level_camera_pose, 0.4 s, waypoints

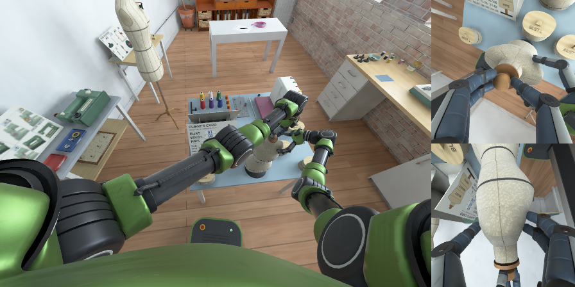R 361 742 453, -82 57 -10, 11 0 -99, 72, tips 0 -46 146, 12 46 147, -12 40 147. L 313 646 451, -27 96 -12, 88 30 37, 23, tips 0 20 145, 12 -19 147, -12 -21 147. Base. Camera 1096, 0 85 53, 100 0 0
R590686363418557490511500401072t500500500i500500500m500500500 L578661363473596488588530537023t500500500i500500500m500500500 B500500500

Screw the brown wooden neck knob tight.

R590686363418557490511500401057t500509499i500490500m500492499 L578662362473595514583530452008t500494499i500505498m500506498
